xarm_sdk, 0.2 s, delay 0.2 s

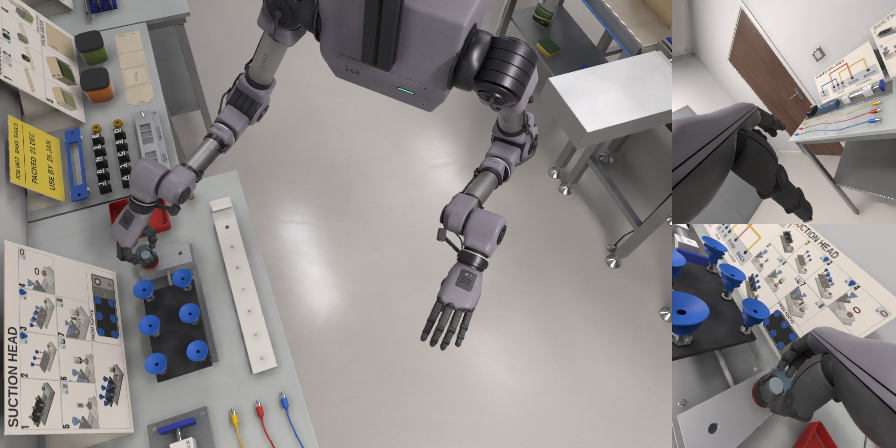R 515 -422 99, 3 1 -100, 97 -22 2, 35, tips 15 21 124, 23 71 125, 5 69 125, -12 43 56, -28 40 51. L 398 300 220, 50 0 -87, -87 0 -50, 96, tips 15 12 123, 26 -105 124, 5 -106 125, -16 -106 122, -40 -102 103. Base. Camera 847 281 1306, -45 -22 -87, -46 89 1
right.set_servo_cartesian([515.1, -421.6, 99.3, 178.6, -1.1, 77.2])
right.set_gripper_position(306)
right.move_thumb(15.1, 20.9, 124.0)
right.move_index(22.7, 71.5, 125.1)
right.move_middle(5.0, 69.5, 124.7)
right.move_ring(-11.8, 42.7, 55.6)
right.move_little(-27.8, 40.4, 51.0)
left.set_servo_cartesian([398.4, 300.4, 220.4, -149.9, -0.1, -89.9])
left.set_gripper_position(850)
left.move_thumb(15.0, 12.0, 123.1)
left.move_index(25.9, -105.4, 124.4)
left.move_middle(5.0, -106.2, 125.3)
left.move_ring(-16.1, -106.4, 121.7)
left.move_little(-39.7, -102.0, 103.2)
base.move(0.0, 0.0, 0.0)

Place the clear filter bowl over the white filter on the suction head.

right.set_servo_cartesian([515.7, -422.3, 97.6, 178.3, -1.0, 28.3])
right.set_gripper_position(177)
right.move_thumb(17.0, 43.2, 118.1)
right.move_index(21.7, 60.0, 123.0)
right.move_middle(5.0, 60.5, 121.2)
right.move_ring(-11.6, 42.7, 55.6)
right.move_little(-27.4, 39.7, 50.6)
left.set_servo_cartesian([398.8, 300.3, 220.6, -149.9, -0.2, -90.0])
base.move(0.0, 0.1, 0.0)
